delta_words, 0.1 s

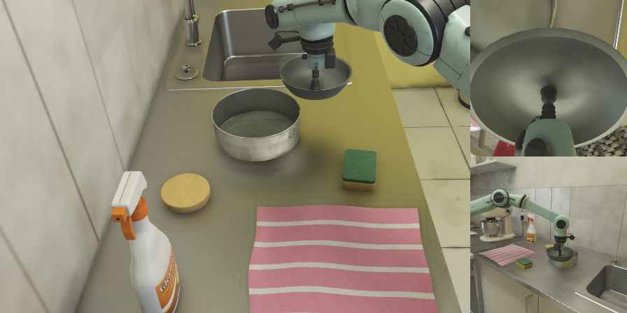R 132 621 973, 0 100 0, 7 0 100, 0. Camera 710, -5 64 77, 100 8 0

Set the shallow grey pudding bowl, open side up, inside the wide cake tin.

R left 45 up 1 near 17
